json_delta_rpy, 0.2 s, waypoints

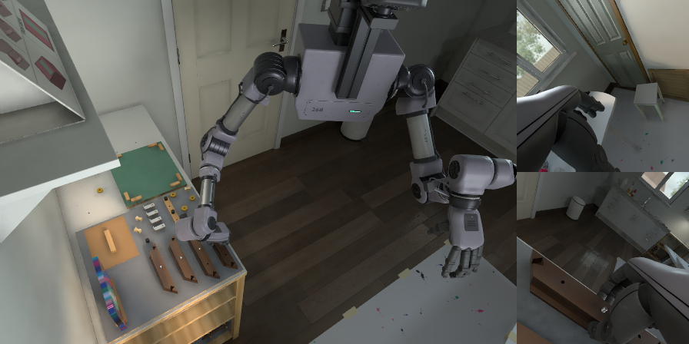R 259 -377 31, -2 3 -100, -51 86 3, 29, tips 15 23 125, 22 67 125, 5 67 125, -11 40 66, -27 38 59. L 520 209 436, 0 0 -100, -100 0 0, 96, tips 15 12 123, 26 -105 124, 5 -106 125, -16 -106 122, -40 -102 103. Base. Camera 911 -323 1142, -67 8 -73, 3 100 8

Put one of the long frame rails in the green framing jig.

{"right": {"position": {"x": 0.2, "y": -0.2, "z": 0.0}, "grip": 0.12, "thumb": {"thumb_x": 3.5, "thumb_y": 35.3, "thumb_z": -14.0}, "index": {"index_x": -1.5, "index_y": -17.1, "index_z": -5.5}, "middle": {"middle_x": 0.0, "middle_y": -16.1, "middle_z": -7.5}, "ring": {"ring_x": 0.0, "ring_y": 0.0, "ring_z": -2.4}, "little": {"little_x": 0.0, "little_y": 0.0, "little_z": -1.9}}, "left": {"position": {"x": 0.0, "y": -0.1, "z": 0.0}}, "base": {"forward": 0.0, "left": 0.1, "turn_left": 0.0}}
